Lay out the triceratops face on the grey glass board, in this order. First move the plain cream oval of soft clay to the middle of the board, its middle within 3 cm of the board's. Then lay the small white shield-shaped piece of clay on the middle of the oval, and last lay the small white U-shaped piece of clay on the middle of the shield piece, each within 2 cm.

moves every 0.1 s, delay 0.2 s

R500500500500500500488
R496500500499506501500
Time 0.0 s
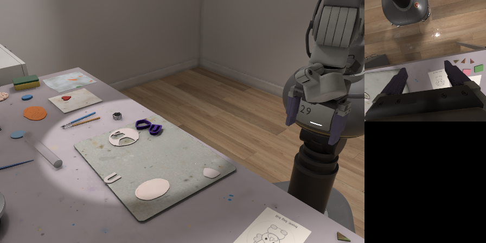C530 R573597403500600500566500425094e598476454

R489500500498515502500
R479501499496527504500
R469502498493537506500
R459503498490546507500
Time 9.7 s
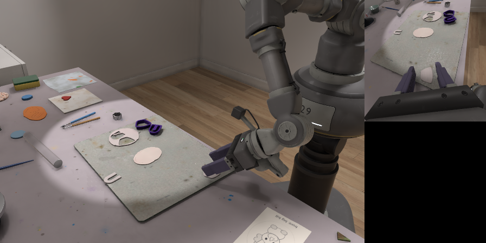C530 R517630413427562529537500593051e549531453

R500506500
hold
hold
hold
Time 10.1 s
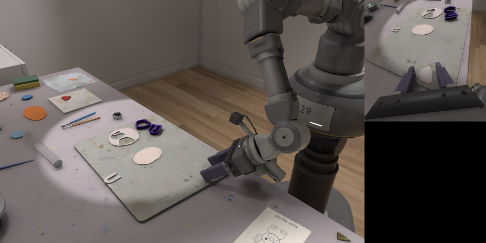C530 R517632413427562529537500593051e548533452

R500499500500500500497
R500499500500500500496
R500499500500500500509
R500500501500500500497
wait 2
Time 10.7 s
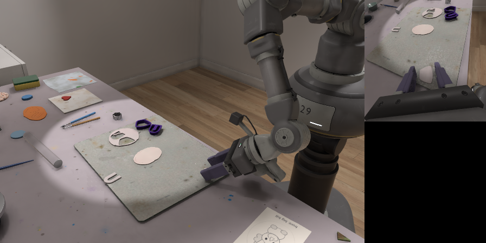C530 R517632413427562529536500593047e548533453

R500500500500500500497
hold
R500499500500500500497
R501499500
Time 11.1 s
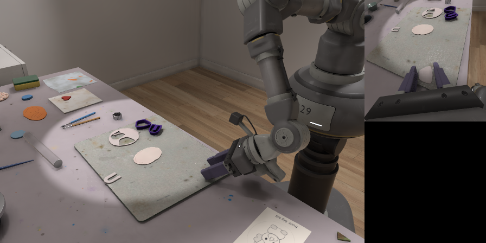C530 R516632414427562529536500593042e548534453

R501499500500500500497
hold
R500500500500500500497
hold
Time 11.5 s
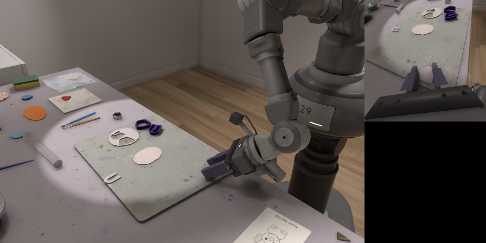C530 R517632414427562529536500593036e548533453

R500498500
R500495500
R499490500
R498484501
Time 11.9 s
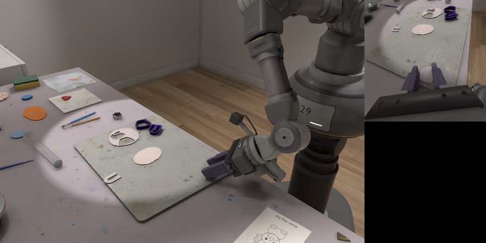C530 R517632413427562529536500593033e548533453

R494482503
R489484505
R486489506
R486494507
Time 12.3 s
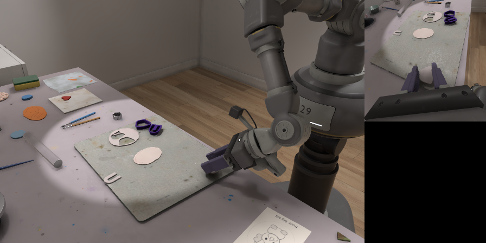C530 R515626414427562529536500593033e548528455

R489496505
R493497503
R496498501
hold
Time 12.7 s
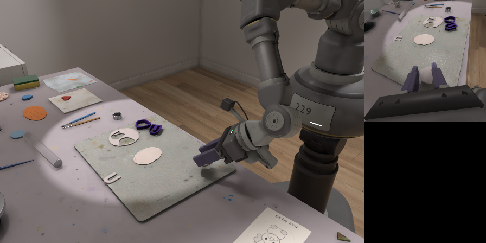C530 R511624416427562529536500593033e548526458

hold
hold
R495498502500498500500
R489497504500496500500
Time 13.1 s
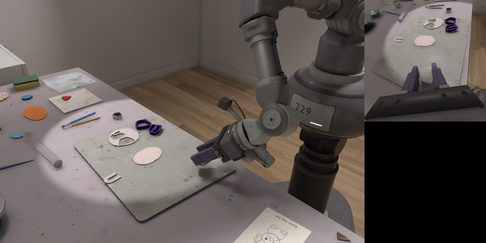C530 R510624416427562529536500593033e548526458

R480495508500493500500
R473494511500491500500
R465493514500488501500e491490529
R460495517500486501500
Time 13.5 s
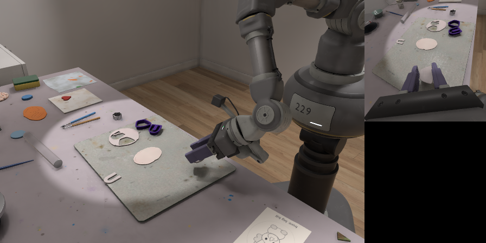C530 R503623419425562523529500596033e546524462

R459498519500485501500
R460501519500484500500
R460504518500484500500
R460508518500485500500
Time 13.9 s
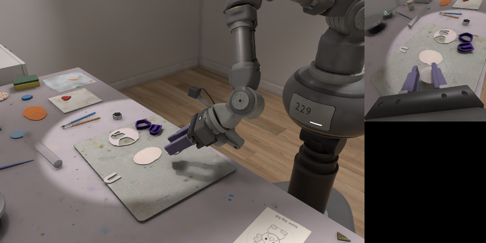C530 R488622425421561509511500599033e543521474

R466514515499488501500
R475519511499492501500
R485519506
R493517503500498500500
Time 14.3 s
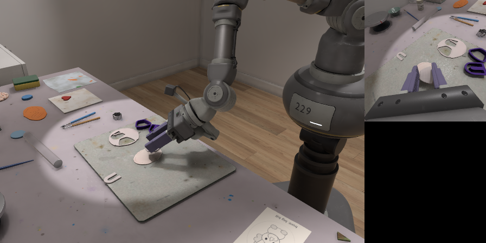C530 R475626431420560497496500600033e540524482

R498512501
R500507500500499500516
hold
R500501500
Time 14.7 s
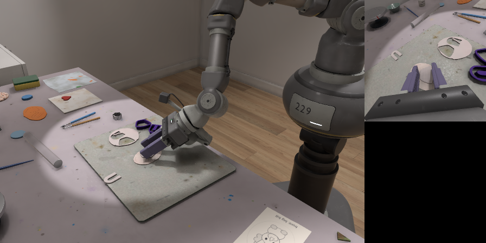C530 R473631432420560495494500600033e539529483

hold
R500499500
hold
hold
hold
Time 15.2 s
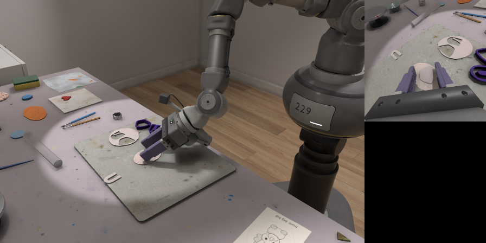C530 R473631432421560495494500600049e539529483

R500493500
R500487499500499500500
R498479497500494500500
R495476493500488500493
R490476486500482500500
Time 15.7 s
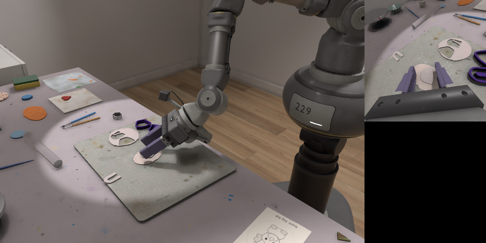C530 R473627431421560493491500600049e539525484

R485479479500479501500
R481485474500478501500
R480492471499478500500
R478498470499478500500
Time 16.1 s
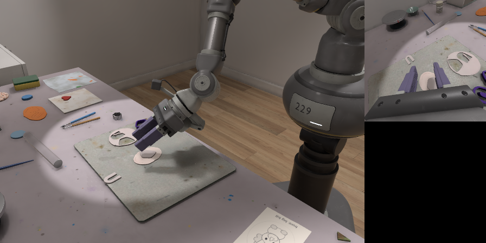C530 R468620424424560474467499594042e540521488

R478502470499478500500
R480505473499479501500
R482507477499481501500
R486507483499484501500
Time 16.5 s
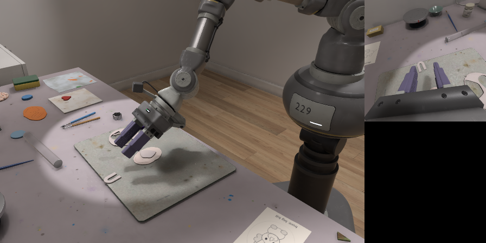C530 R460620413434560454443500582042e538528490

R490507487499488500500
R495505492499492500500
R498504496
hold
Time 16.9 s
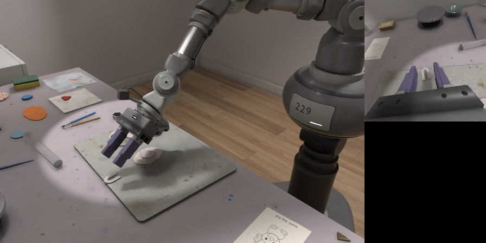C530 R456623408443559443430500571042e536538491

R500500499
hold
hold
hold
R498503496
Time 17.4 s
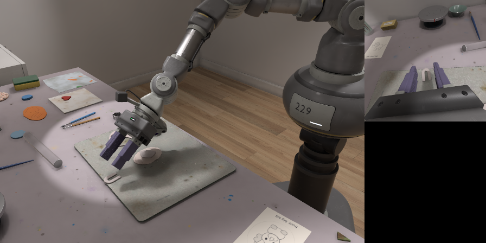C530 R455623408443559442429501570042e536539491

R496507492
R494513490
R495517492
R497517495
R500515497
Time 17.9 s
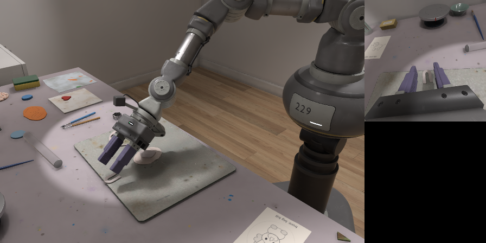C530 R454626405443559442429500570042e536544488

R500509499
R500505500
hold
hold
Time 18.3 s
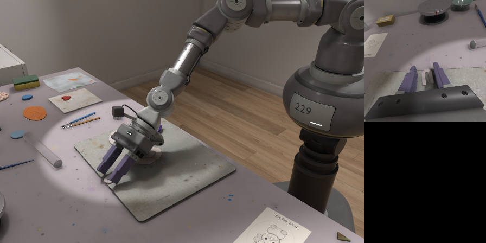C530 R453631404443559442429501570042e535548487

hold
R500500501500500500497
R500500500500500500509
hold
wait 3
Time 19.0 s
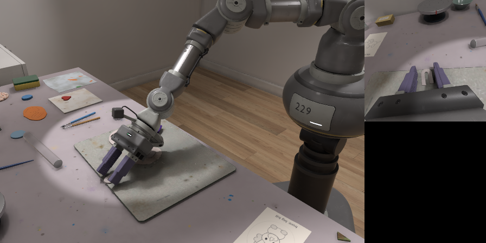C530 R453632404443559442429501570041e535549487

hold
hold
R500499501500500500497
hold
hold
R501500500500500500509
R501500500500500500497
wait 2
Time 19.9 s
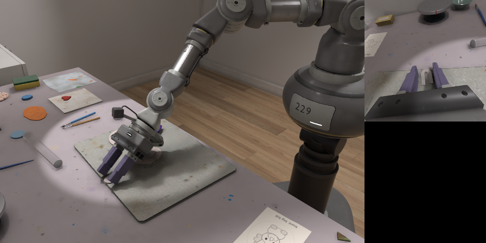C530 R453632404443559442429501570038e535549487

R500499500500500500509
R500499500500500500509
R500499500500500501497
R500500500
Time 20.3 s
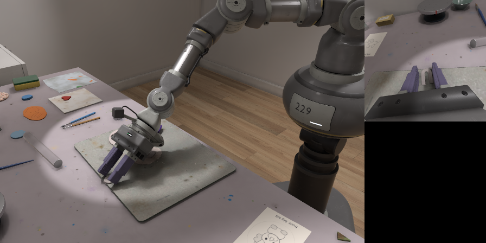C530 R453632404443559442429501570035e535549487

R500500500500500500497
R500500500500500500497
hold
hold
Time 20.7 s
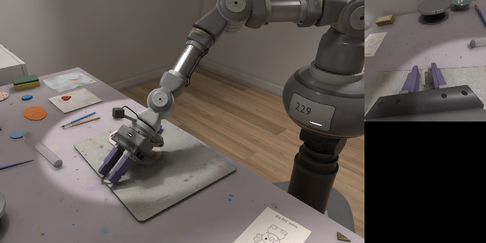C530 R453632404443559442429500570032e535549487

R500499500500500500496
hold
R500500500500500500497
hold
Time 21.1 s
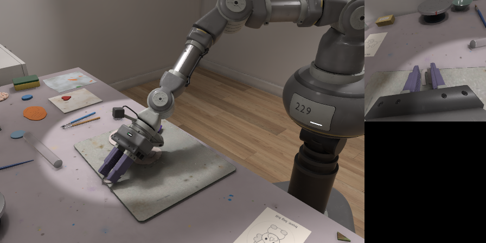C530 R453632404443559442429500570028e535549487

hold
R500499500
R500497501
R501492501
R502484502
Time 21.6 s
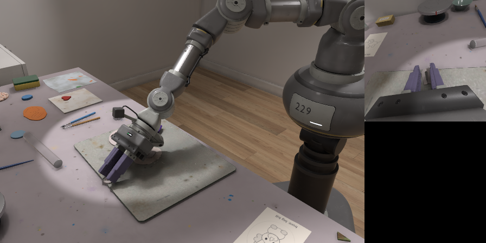C530 R453631404443559442429500570025e535548487

R505481505
R508482510
R510488513
R509493513
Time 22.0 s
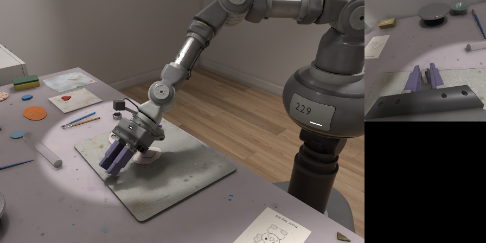C530 R455626406443559443429500570025e536542490

R507496510
R504499507
R502500504
hold
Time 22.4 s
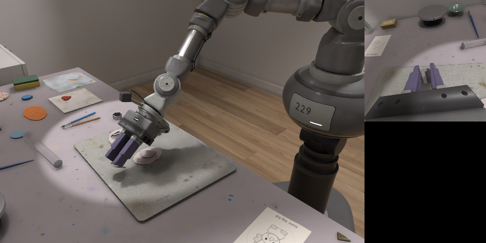C530 R458624410443559443429500570025e536539495

hold
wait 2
R505499504501500499500
R509497509
R515495518502500498500
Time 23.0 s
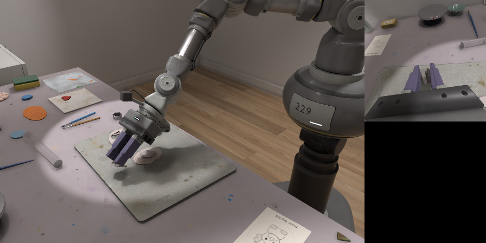C530 R458624410443559442429500570025e536539496

R519495525502500498500
R524498533502500498500
R527500536502499497500e506482530
R524506533503499497500e506486525
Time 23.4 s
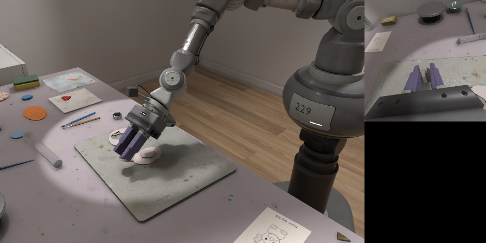C530 R464623417444561444429500571025e537532504

R520513525e503497518
R512518515502500498500e500507512
R506518508e498513507
R502512503e498510502
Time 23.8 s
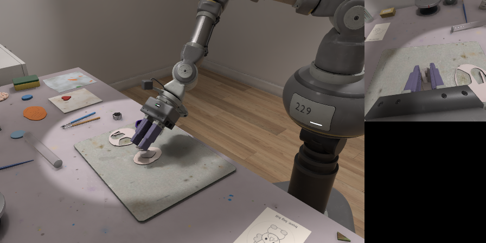C530 R472626429446564446429500570025e538530512

R501508501500500500516e499507502
Re499504500
hold
hold
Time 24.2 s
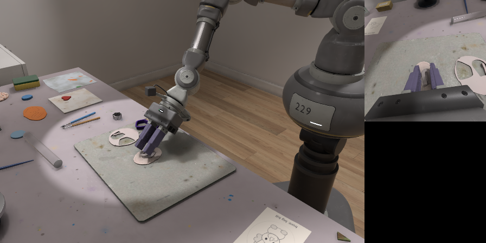C530 R473630430447565446429500570025e538533513

hold
hold
R502491501
R503481502500500500540
R508467507500500500540
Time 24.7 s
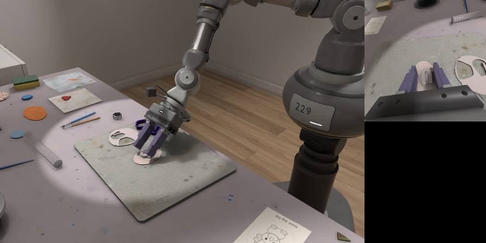C530 R473630430447565446429500570041e538533513

R513459512500500500540
R518454518500500500540
R521456522500499500540
R520466521500499500536
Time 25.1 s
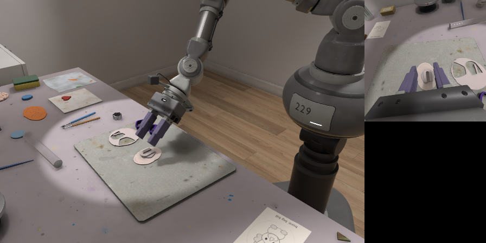C530 R476618433446565446429500570047e543519517

R516476517
R509488510
hold
hold
